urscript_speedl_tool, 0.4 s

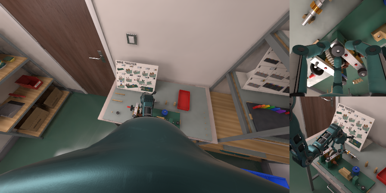R 11 785 365, 0 100 0, 14 0 -99, 37, tips 0 -27 153, 23 13 152, -23 13 152. Base. Camera 912, 0 87 50, 100 0 0

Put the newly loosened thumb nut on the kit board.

speedl(in_tool([0.000, 0.000, -0.001, 0.00, 0.00, 0.01]), a=5)
rq_move(205)
set_thumb([0.000, 0.012, 0.000])
set_index([-0.009, -0.006, 0.001])
set_middle([0.012, -0.005, 0.000])
set_base([0.000, 0.000, 0.000])
